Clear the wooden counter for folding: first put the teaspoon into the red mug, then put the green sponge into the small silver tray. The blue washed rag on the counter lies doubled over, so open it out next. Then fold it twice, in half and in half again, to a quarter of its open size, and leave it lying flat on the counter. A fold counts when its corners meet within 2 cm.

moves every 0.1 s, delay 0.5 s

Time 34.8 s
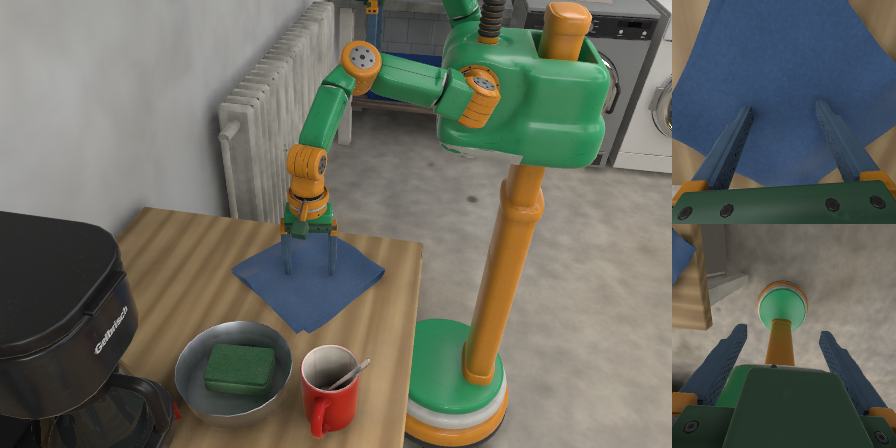C537 R517590525500600500520500598080e552545559 L486662436500600500401500511069e508578475

L505503503500519500500
L505503503500519500500
L506503503500519500500e502494497
L506503503500519500500e502494496
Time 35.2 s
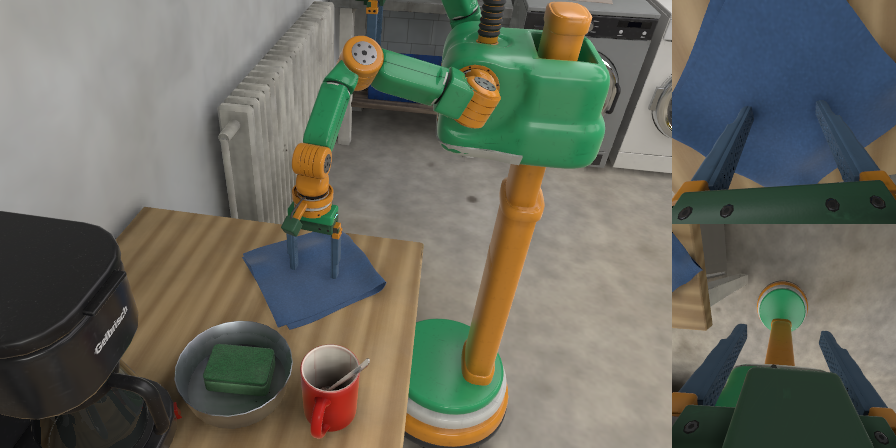C537 R517590525500600500520500598080e552545559 L489662436500600500409500541069e508576475

L506503503500519500500e502495497
L506503503500519499500
L506503503501519499500
L506503503501517500500
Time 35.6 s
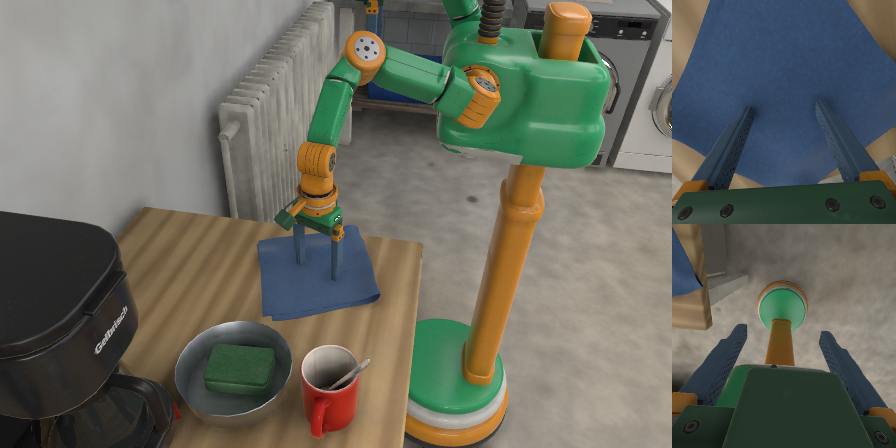C537 R517590525500600500520500598080e552545559 L490662437499600499421500562069e509574475

L505503503500511500500
hold
hold
hold
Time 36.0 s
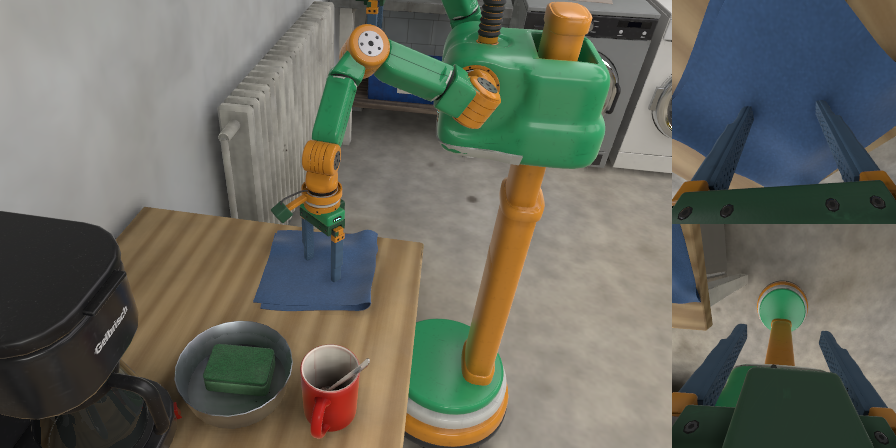C537 R517590525500600500520500598080e552545559 L492662439500600500444500583069e510571474

L497491502500496499490
L492482503500491500490
L488485505500486500478
L487493506500484500500
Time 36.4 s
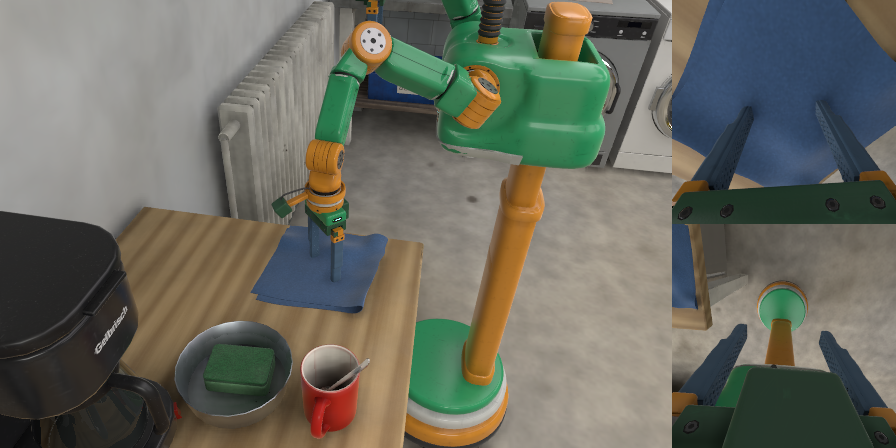C537 R517590525500600500520500598080e552545559 L493662439499600499449500586069e511570474

L486498506500483500500
L486499505500483501500
L486500505500483501500
L485500506500483501500
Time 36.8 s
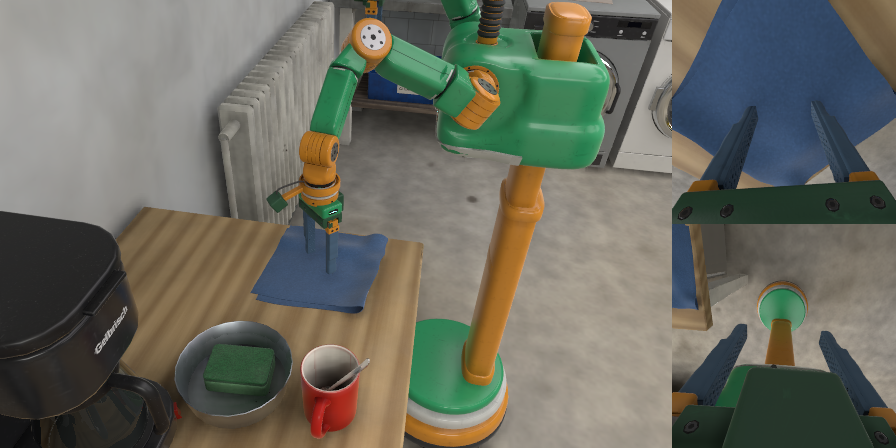C537 R516590524500600500520500598080e552545559 L489657440500600500439500579059e511569477

L485499506500483501500
L486499505500483501500
L486500505500483501500
L486501505500483501500
